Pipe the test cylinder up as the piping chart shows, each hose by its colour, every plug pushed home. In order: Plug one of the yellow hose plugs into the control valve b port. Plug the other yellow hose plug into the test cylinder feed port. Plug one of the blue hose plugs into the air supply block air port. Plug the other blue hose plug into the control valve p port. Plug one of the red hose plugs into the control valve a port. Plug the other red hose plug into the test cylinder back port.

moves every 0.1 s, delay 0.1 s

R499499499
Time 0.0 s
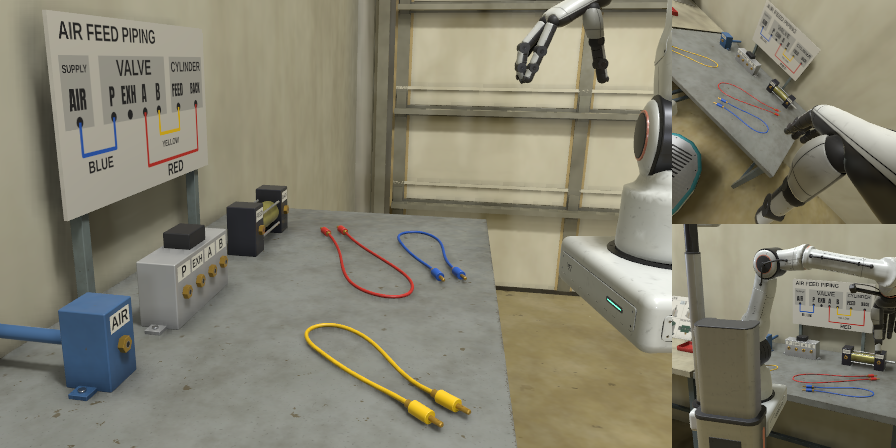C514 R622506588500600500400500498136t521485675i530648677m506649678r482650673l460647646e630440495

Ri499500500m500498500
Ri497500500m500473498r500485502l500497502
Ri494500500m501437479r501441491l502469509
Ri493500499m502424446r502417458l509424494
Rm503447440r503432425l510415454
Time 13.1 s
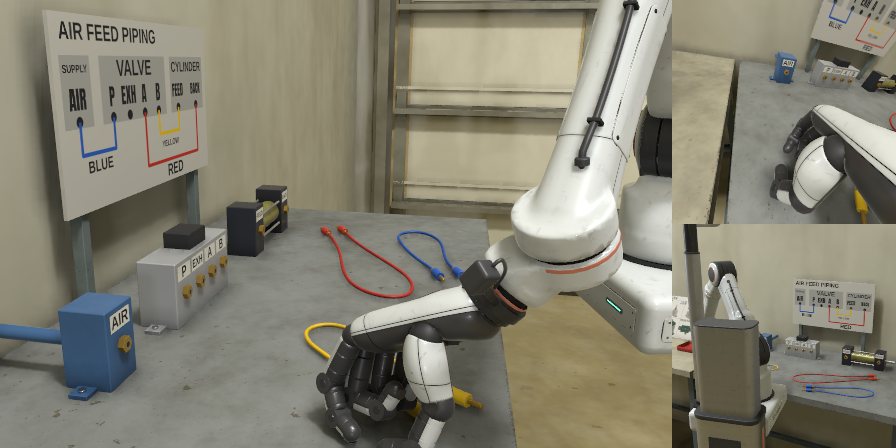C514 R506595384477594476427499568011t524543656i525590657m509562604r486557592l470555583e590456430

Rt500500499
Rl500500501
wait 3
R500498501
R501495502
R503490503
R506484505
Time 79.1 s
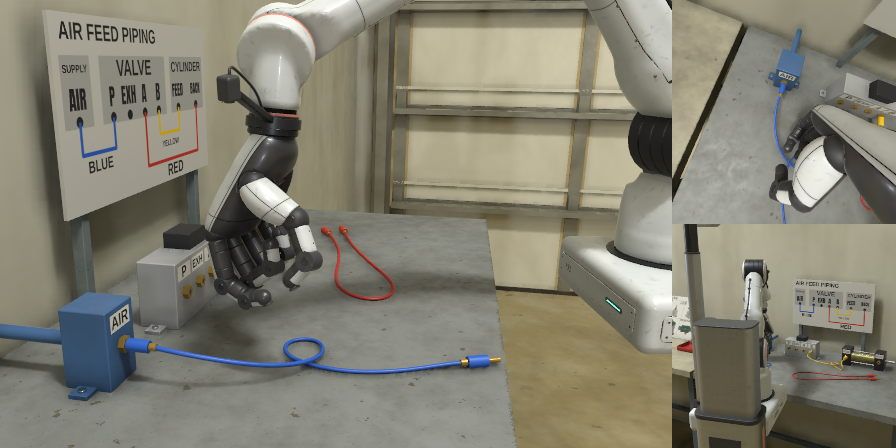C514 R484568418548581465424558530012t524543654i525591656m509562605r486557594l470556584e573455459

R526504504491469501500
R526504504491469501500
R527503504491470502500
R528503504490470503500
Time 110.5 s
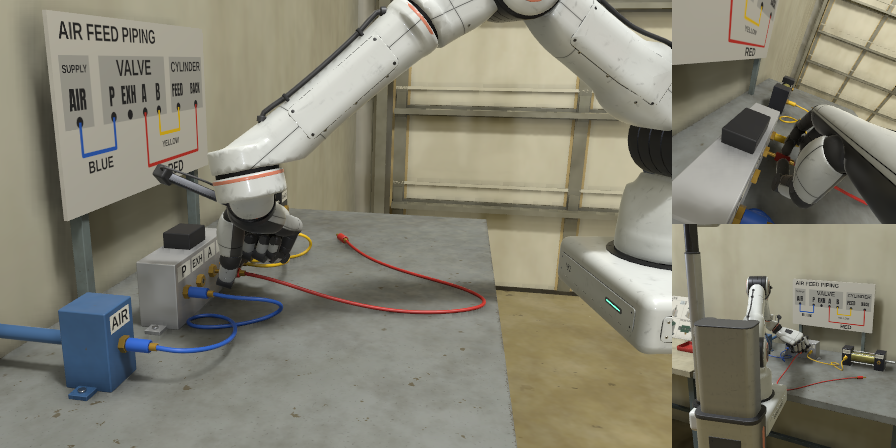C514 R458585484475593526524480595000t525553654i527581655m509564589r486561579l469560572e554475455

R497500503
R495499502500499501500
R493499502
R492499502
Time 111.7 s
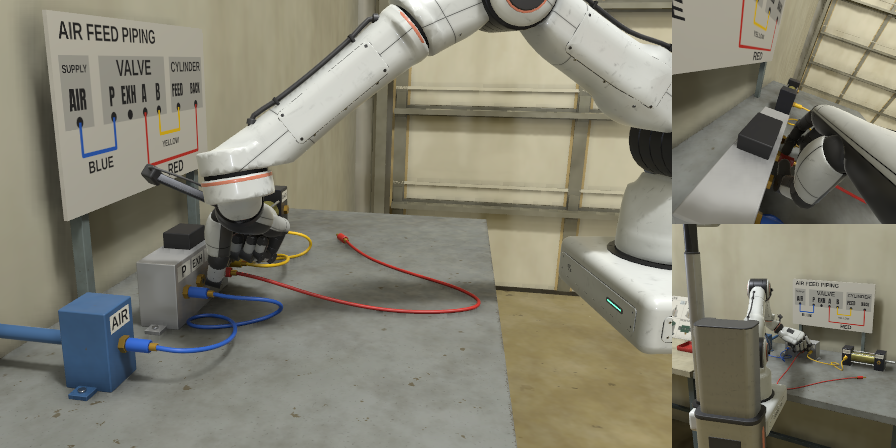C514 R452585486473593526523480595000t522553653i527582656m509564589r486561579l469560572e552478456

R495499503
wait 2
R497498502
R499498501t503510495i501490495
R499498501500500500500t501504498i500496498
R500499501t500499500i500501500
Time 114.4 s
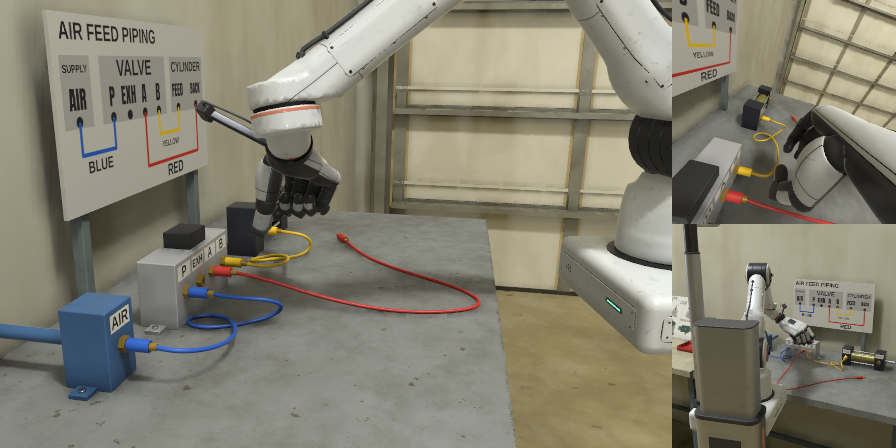C514 R472566493475593528536482592013t525542654i525591656m509562605r486557593l470555584e568459461

R527506558497521500500i500498500m501500500r500500499l500501500
R527508558497521501500i500501500m500500501r500500501l500500501
R527508559498522502500i500500499
R525507557498521502500i500501500
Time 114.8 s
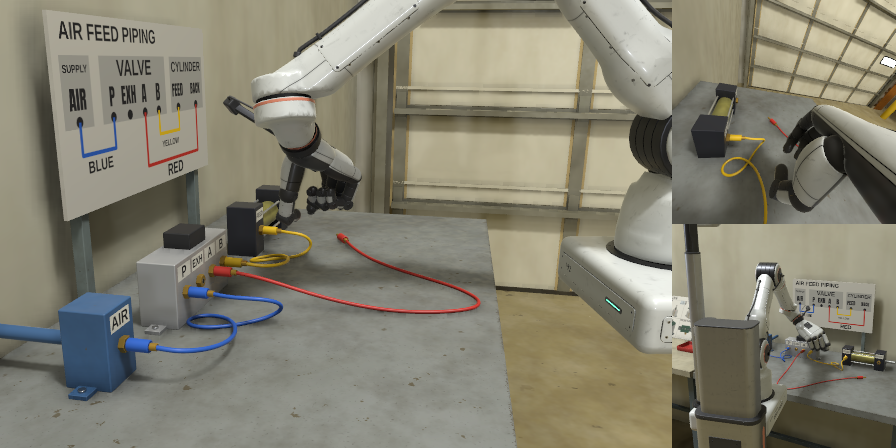C514 R484569518482594529562488577011t525543654i525590657m509562605r486557593l470556585e567459472

R526508558498521502500
R526509559498520503500
R525510556499519504500
R524510553500518504500
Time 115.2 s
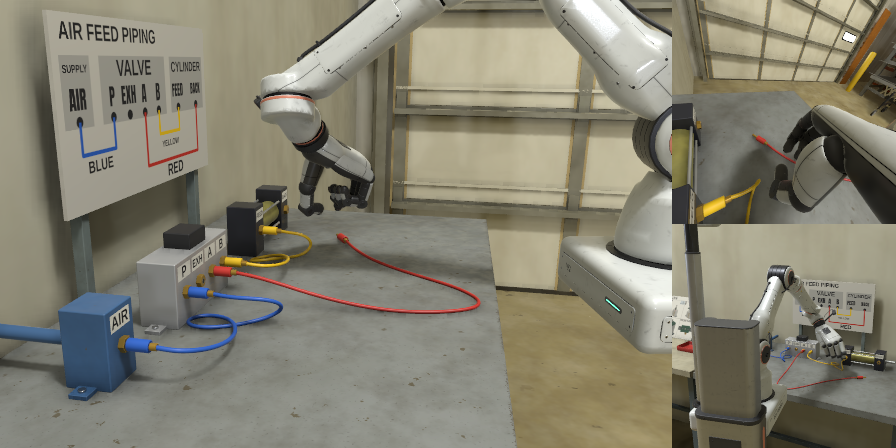C514 R497573548488594530586495551012t525543654i525591656m509562606r486557594l470555585e565462485

R519508540500513503500
R514506525500509502500
R509504515501506501500
R506503508501503500500
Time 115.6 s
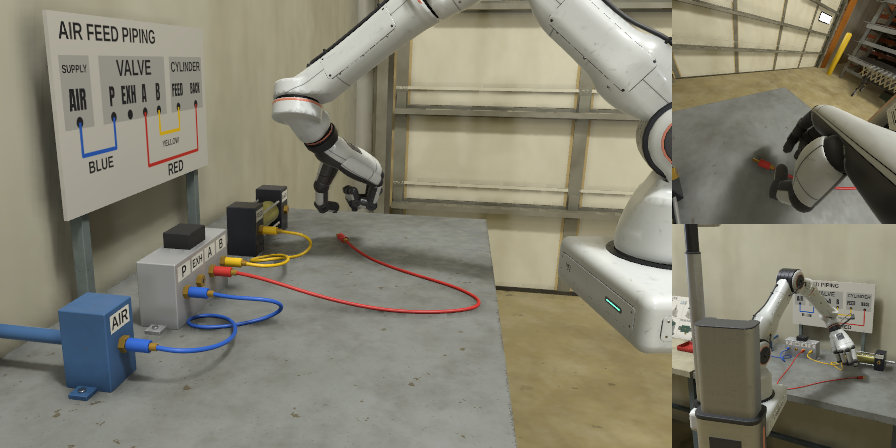C514 R504577564489594532594499534012t525543654i525591657m509562606r486557594l470555585e565465495

R504501504501502500500
R503500502
hold
hold
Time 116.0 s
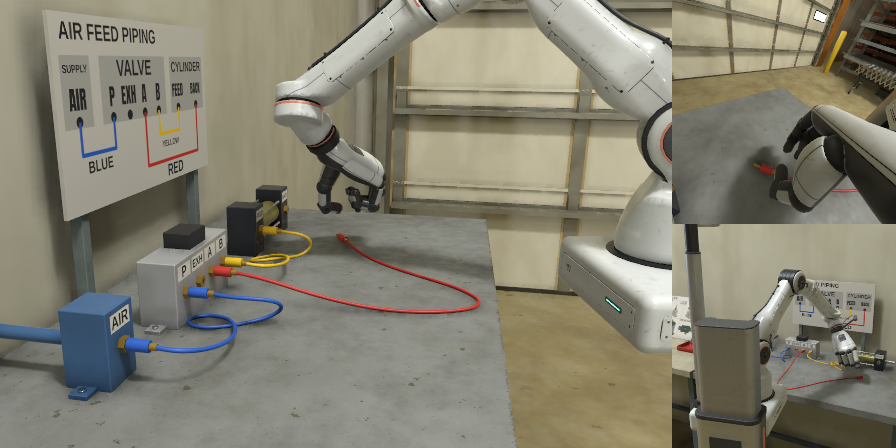C514 R506578566490594533595499532012t525543654i525591657m509562606r486557594l470555585e564466497

hold
hold
R501499499
R501499498
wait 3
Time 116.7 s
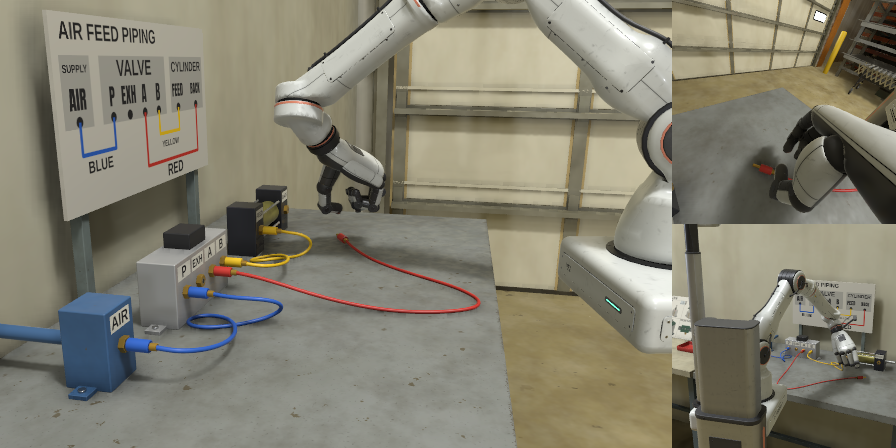C514 R506578565490594533595499532012t525543654i525591657m509562606r486557594l470555585e564466496

R500512504499499501500
R499524509499497501500
R498529511
R498526509500498501500
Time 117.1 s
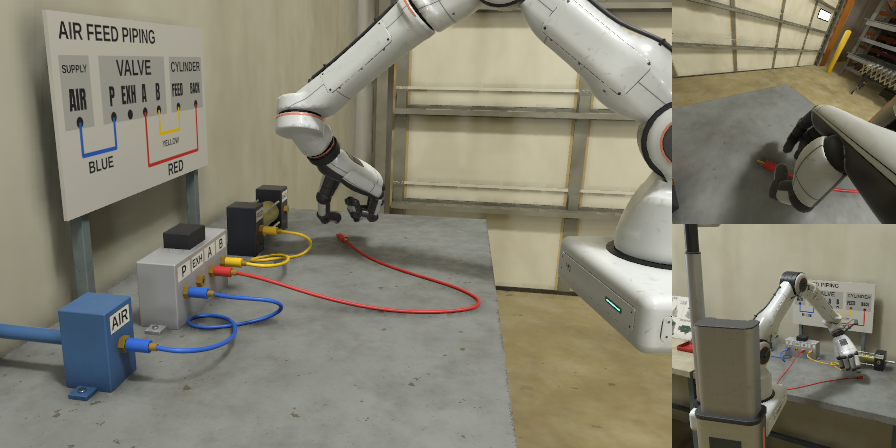C514 R505583567489594532594500534012t525543654i525591657m509562606r486557594l470555585e563468498

R498521507500498501500
R499515505
R499510504
R500506502t500503500i500497500
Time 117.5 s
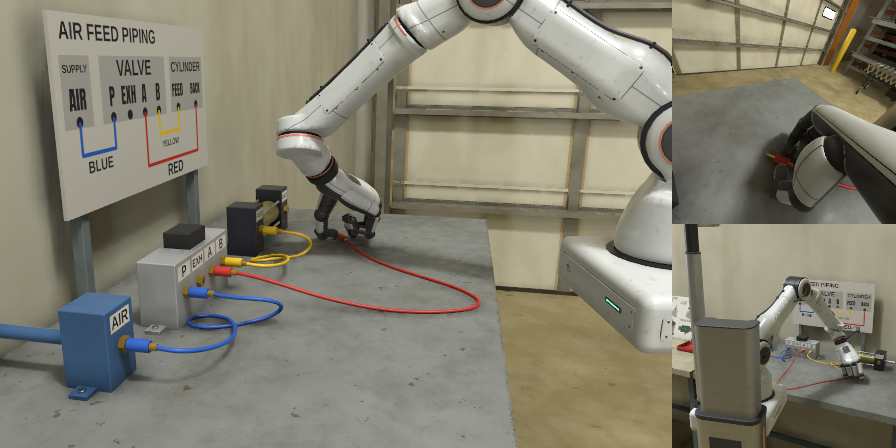C514 R504594571488594531593500536012t525543654i525591657m509562606r486557594l470555585e559474501

R501503501t500505500i501495500
hold
Rt500503500i501495500
R501499499i500495500
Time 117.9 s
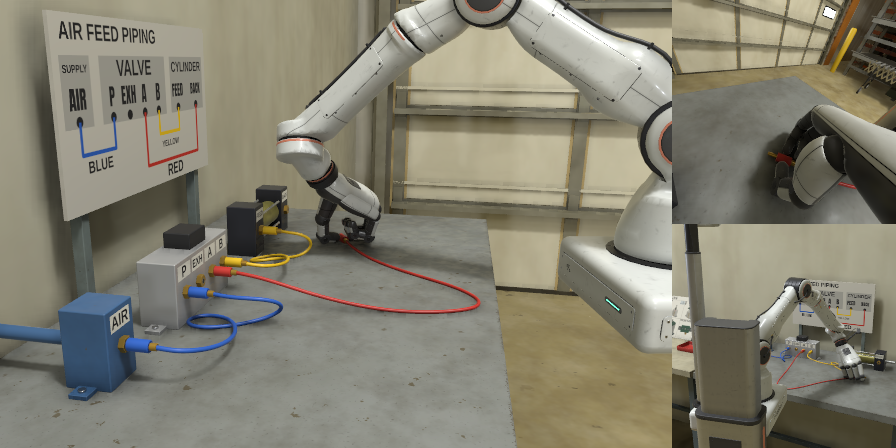C514 R504596572488594531593500536005t525548654i526586657m509562606r486557594l470555585e558475502

Rt500502500i500495500
Rt500499500i500495500
Rt500502498i500497498m500500499r500500499l500500499
Rt501508496i502492495m500500496r500500496l501501497
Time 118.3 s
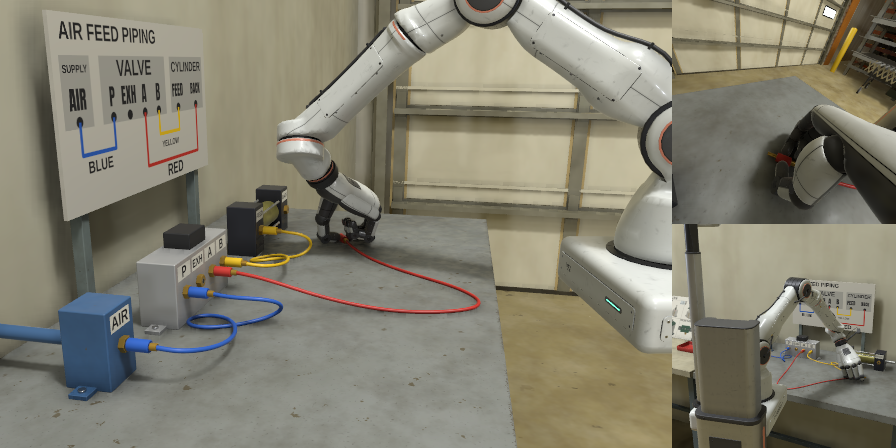C514 R504595571488594531593500536002t525548655i526582657m509562605r486557594l470555585e558475501

R500499499t502515493i503488492m500499495l501501496
R500497499t501515493i502487493m500500495r500500496l501501496
R501494499t502515494i502486494m500500495r500500496l501501496
R501491499m500500496r500500496
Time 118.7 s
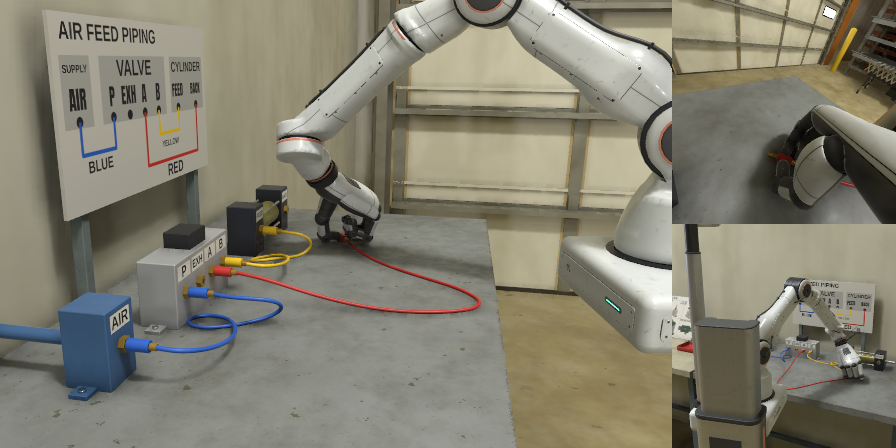C514 R503595571488594531593500536000t524550653i526580655m509561599r486557589l470556581e558475501

R501487500m500500496r500501496l500501497
R500483500t502515493i502486492m500500496r500501496l500501497
R499479501m500500496r500501496l500501497
R497476502m500500496r500501496l500501497
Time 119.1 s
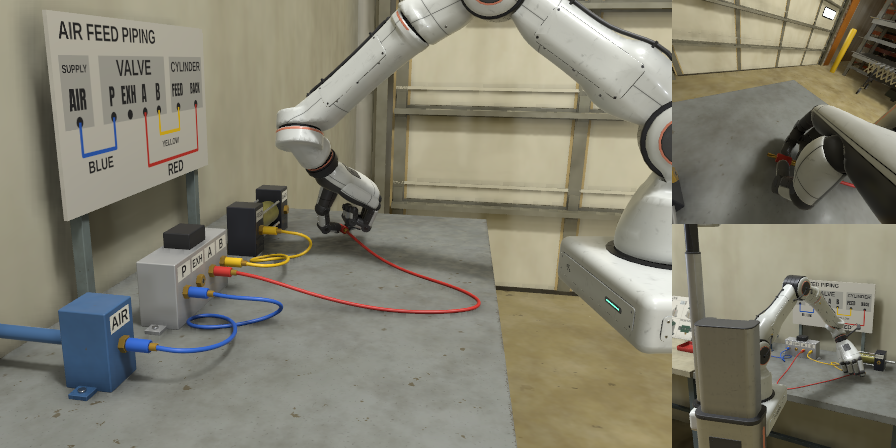C514 R503590571488594531593500536000t524550654i527580656m509561595r486558585l470558577e560472501

R497477503
R497481503t503515493i502487493m500502498r499501498l500501497
R498490502m500502498r499502498
hold
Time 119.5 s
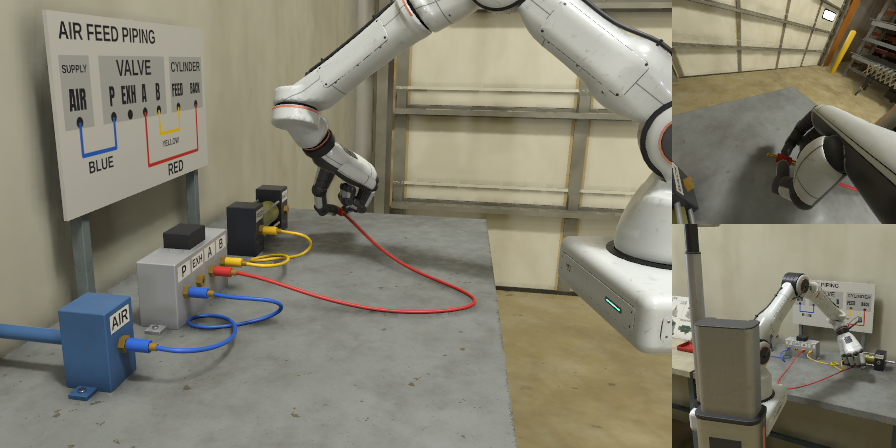C514 R502580573488594531593501536000t524550654i526580656m509563590r486559581l469559573e562470500

hold
hold
hold
R501498499
hold
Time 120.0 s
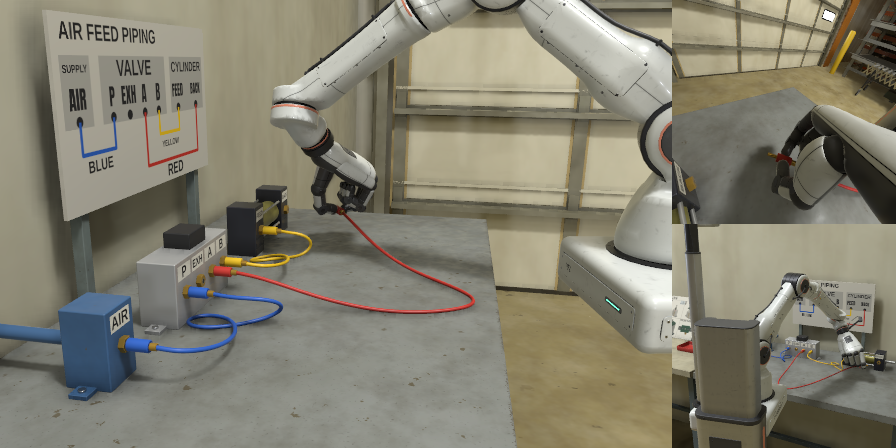C514 R501580573488594531593500536000t524550654i526580656m509563589r486560580l469559572e562470500

hold
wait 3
R500493506498492501500
R499487513496483501500
R498486517495476502500
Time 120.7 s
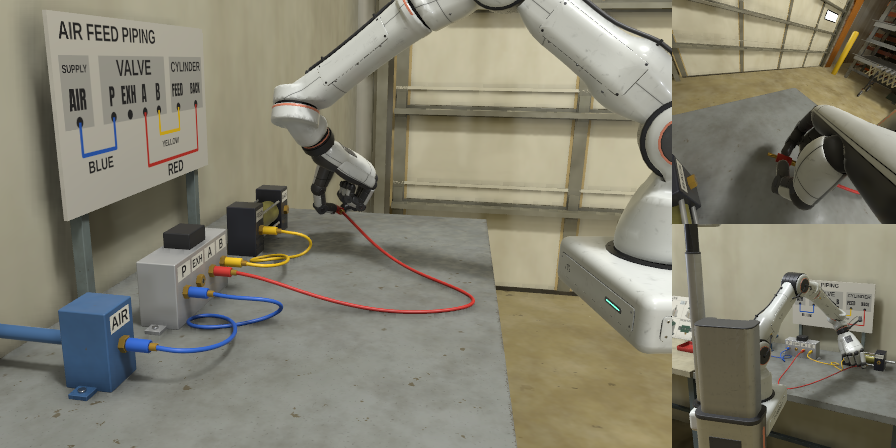C514 R501579574486594530591501540000t524550654i526580656m509563589r486560580l469559572e563468500

R496490519494471503500
R497497519494469503500
R497504519494469503500
R495509519496469503500
